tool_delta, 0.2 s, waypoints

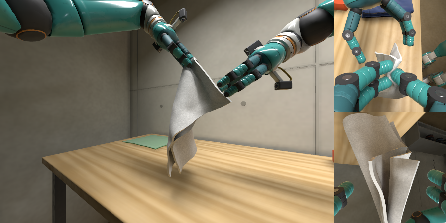R 124 -50 299, -81 57 10, -12 0 -99, 95, tips 0 -57 146, 12 55 146, -12 55 146. L 55 -126 328, 52 79 -33, -53 0 -85, 0, tips 0 9 146, 12 -4 147, -12 -4 146. Base. Head 5 0. Camera 200, 0 0 100, 100 0 0

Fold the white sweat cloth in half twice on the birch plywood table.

R501501516500500500501t500499500i500500500m500500500 L500500500t500469479i500527484m500524486 B500500500
